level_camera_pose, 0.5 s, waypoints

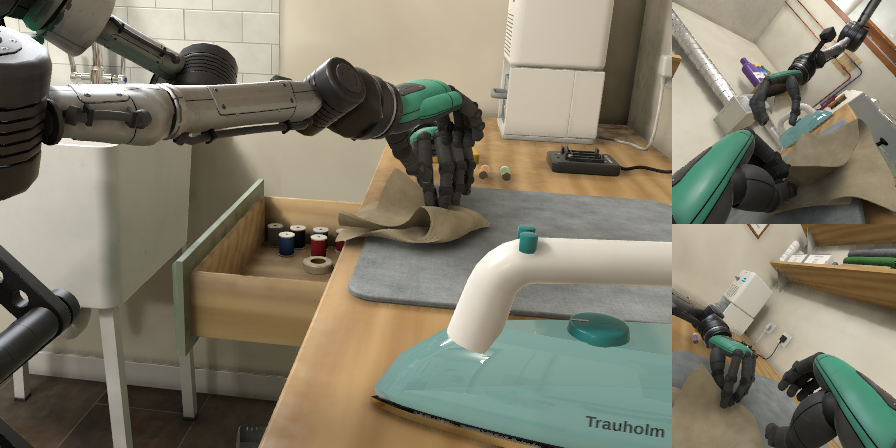R 125 186 858, 45 77 45, 55 -63 54, 42, tips 15 18 124, 21 75 125, 4 75 126, -12 76 121, -27 77 109. L 140 265 949, 9 71 -70, -7 71 70, 0, tips 15 -38 125, 23 -50 125, 4 -46 125, -13 -47 122, -28 -49 109. Camera 471, 1 31 95, 100 -3 0
R531546465545577545555437554042t500500500i500500500m500500500r500500500l500500500 L535566487509571430493571570000t500500500i500500500m500500500r500500500l500500500

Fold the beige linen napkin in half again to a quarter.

Rt500499500 L537567486t502476490i496512495m501505497
